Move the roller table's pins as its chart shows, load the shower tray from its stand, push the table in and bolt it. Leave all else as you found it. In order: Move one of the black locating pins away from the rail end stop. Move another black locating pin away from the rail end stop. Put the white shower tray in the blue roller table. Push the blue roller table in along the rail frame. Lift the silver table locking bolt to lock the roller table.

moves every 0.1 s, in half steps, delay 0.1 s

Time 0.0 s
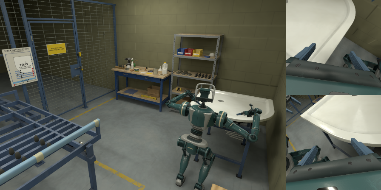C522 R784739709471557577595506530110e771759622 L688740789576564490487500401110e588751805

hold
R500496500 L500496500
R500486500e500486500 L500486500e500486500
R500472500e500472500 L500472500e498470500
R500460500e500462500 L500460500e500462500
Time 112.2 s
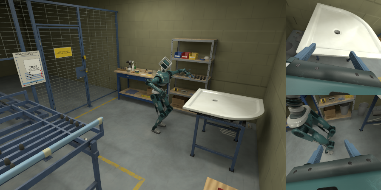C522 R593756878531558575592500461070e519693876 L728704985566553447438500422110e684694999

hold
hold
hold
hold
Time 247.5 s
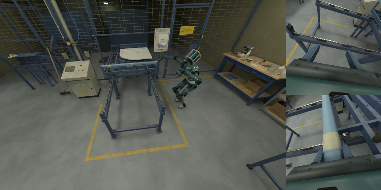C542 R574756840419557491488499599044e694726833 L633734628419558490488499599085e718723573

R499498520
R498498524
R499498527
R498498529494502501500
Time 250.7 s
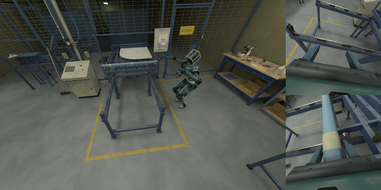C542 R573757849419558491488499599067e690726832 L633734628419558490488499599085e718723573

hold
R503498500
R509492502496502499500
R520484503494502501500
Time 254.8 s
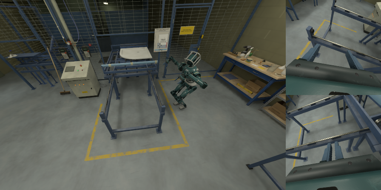C542 R604735762422561490489503599011e695747810 L634733585422558477471499596085e726723547

B525533535
B526535537
B527536538
B528537539
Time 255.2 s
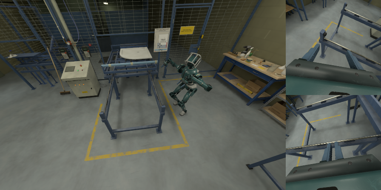C542 R590735731423561481478503598011e675747788 L639733557425558468461499592085e735723530

B529538540
B530539541
B530540542
B530541542
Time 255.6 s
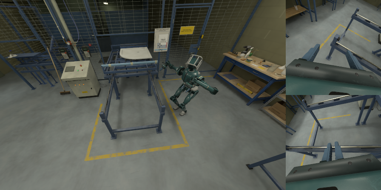C542 R579735698426561473468503595011e656747761 L647733531428558461451499587085e746723512

B531541543
B531541543
B531541543
B530541542
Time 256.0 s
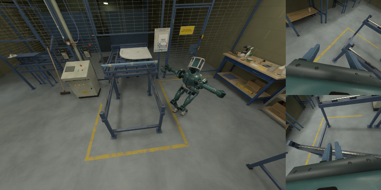C542 R570735652430561462454502589011e638747730 L661734497435558450439499579085e761723495

B530540542
B530540542
B530539542
B529538540
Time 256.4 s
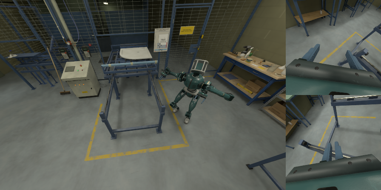C542 R568735611436561454443503582011e626747697 L679733469442558442429499571085e777723480

B528538539
B527537538
B526535537
B526533535
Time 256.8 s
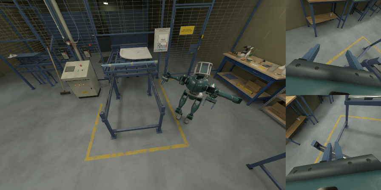C542 R571735573442561446434502575011e618747665 L698734445449558436421499562085e795723468

B524531533
B523530532
B522528530
B520526528
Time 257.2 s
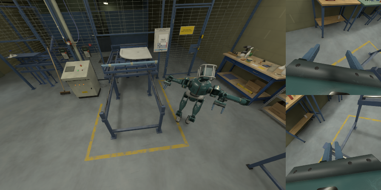C542 R577735542448561441426502568011e614747637 L716733427456558431415499553085e810723459

B518524526
B517522523
B516520520
B514517518
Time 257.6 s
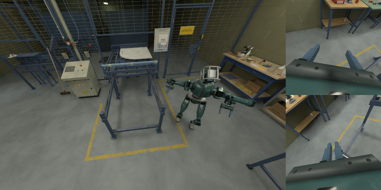C542 R583735519452561437422502562011e613747615 L731733415461558428412499547085e823723454

B511515516
B509512513
B508510510
B506507508
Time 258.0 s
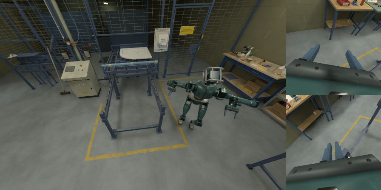C542 R588735505455561435419502558011e614747602 L740734408464558426410499543085e831723451

B504505505
hold
B502501499
B507501495
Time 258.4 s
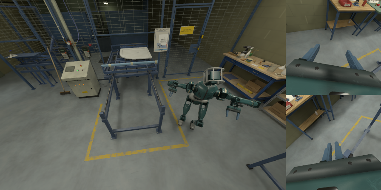C542 R589735501456561434418502557011e614747597 L742734406465558426409499542085e834723450

B513502491
B519504486
B525505481
B531506477
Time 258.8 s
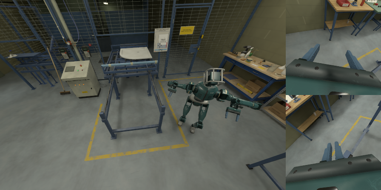C542 R587735500454561435420503559011e614747595 L738733401464558427410499544085e830723442

B536507474
B540508470
B545508465
B550509462
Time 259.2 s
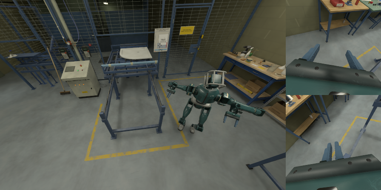C542 R581735497449561439425503566011e615747590 L723733386458558430414499551085e818723420

B554509460
B557510457
B561510454
B564511452
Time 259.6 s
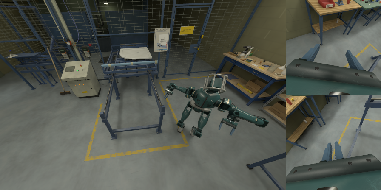C542 R568735493441561447435503576011e616747581 L694733363448558437422499563085e796723387

B567511450
B569511448
B570511447
B571512447
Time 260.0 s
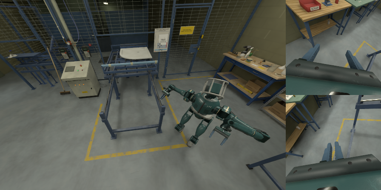C542 R554735490434561457447502585011e615747570 L658734342439558445433499574085e764723351

B572512446
B572511446
B572511446
B571512446
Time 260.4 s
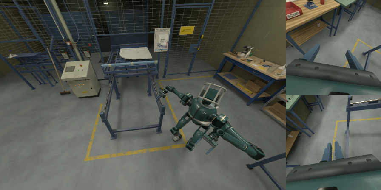C542 R541735489428561467460502592011e612747558 L622734328432558455444499583085e723723318

B569512447
B568511449
B566511451
B563510453
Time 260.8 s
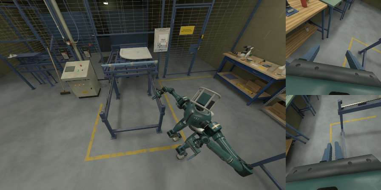C542 R525735491423561480477503597011e608747548 L576733318425558468460499592085e678723293

B559510455
B556510457
B552509461
B548508464
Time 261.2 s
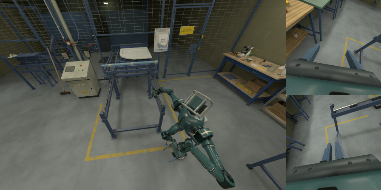C542 R514735494422561490489503599011e602747539 L544734317422558477471499596085e637723277

B543508467
B538507471
B533507475
B528506479
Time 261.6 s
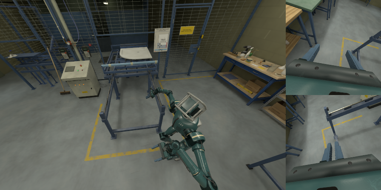C542 R505735498421561498499502600011e598747534 L517734318420558485481499598085e605723269

B522504483
B516503488
B510502492
B505501496
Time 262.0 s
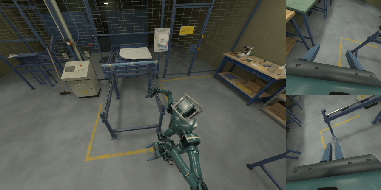C542 R501735500421561502504503600011e595747531 L503734320419558489486499599085e589723266

B503500499
B505500501
B510500501
B516500500
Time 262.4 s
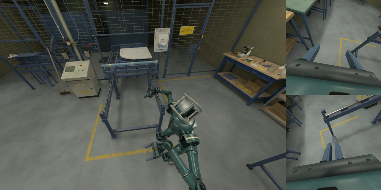C542 R499735500421561502505503600011e594747530 L500733320419557490487499599085e586723266

B521500500
B526500500
B530500500
B534500500
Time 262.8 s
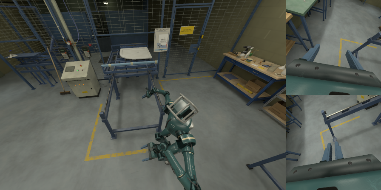C542 R489735499421561502505503600011e585747529 L490733319419557490487499599085e577723265

B538500500
B542500500
B546500500
B549500500
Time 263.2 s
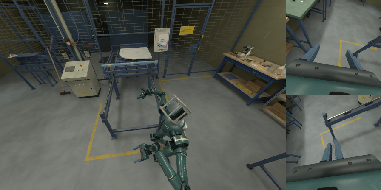C542 R472735497421561502505503600011e569747527 L473733316419558490487499599085e561723262

B553500500
B556500500
B560500500
B562500500
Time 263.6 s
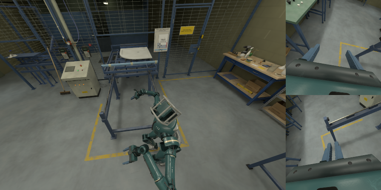C542 R452735494421561502505503600011e546747524 L453733314419558490487499599085e538723259

B565500500
B567500500
B569500500
B571500500
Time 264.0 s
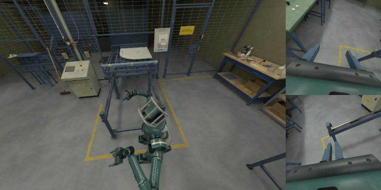C542 R420735490421561502505502600011e518747520 L421733309419558490487499599085e510723256

B572500500
B573501501
B574501501
B574500500
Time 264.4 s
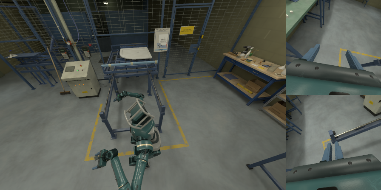C542 R392735486421561502505503600011e487747516 L394733306419558490487499599085e479723251

B574499500
B575500500
B574500500
B573500500
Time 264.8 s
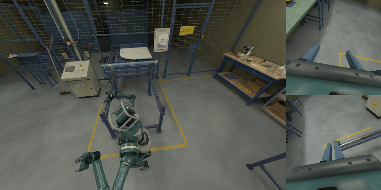C542 R356735481421561502505503600011e454747512 L357733301419558490487499599085e447723247

B571500500
B571500500
B569500500
B567500500
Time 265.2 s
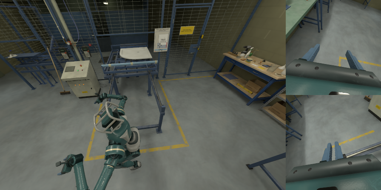C542 R324735477421561502505502600011e423747507 L326733296419558490487499599085e415723243

B564500500
B562500501
B559500501
B556500500
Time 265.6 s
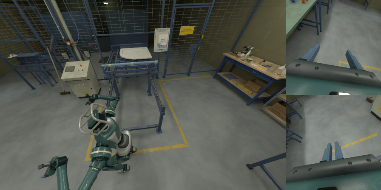C542 R296735473421561502505502600011e394747504 L298734292419558489486499599085e387723239

B553500500
B549500500
B545500500
B542500500
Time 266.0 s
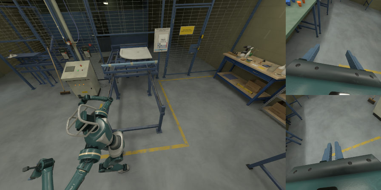C542 R274735470421561502505502600011e371747500 L276734289419558489486499599085e364723236

B537500500
B533500500
B529500500
B524500500
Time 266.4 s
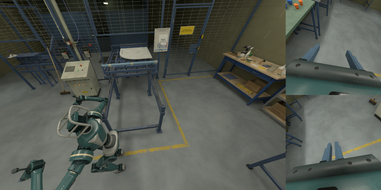C542 R258735467421561502505502600011e354747498 L260734287419558489486499599085e347723234

B519500500
B515500500
B510500500
B505500500
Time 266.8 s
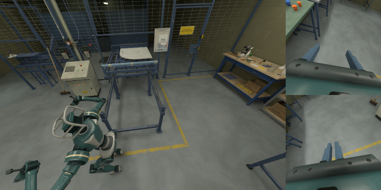C542 R250735466421561502505502600011e345747497 L252734286419558489486499599085e338723232

B503500499
B505500495
B511499488
B517499482
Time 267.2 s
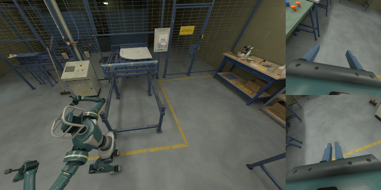C542 R250735467421561503506502600011e344747497 L250733287419557490487499599085e336723232

B523499476
B528498470
B533497464
B538497459
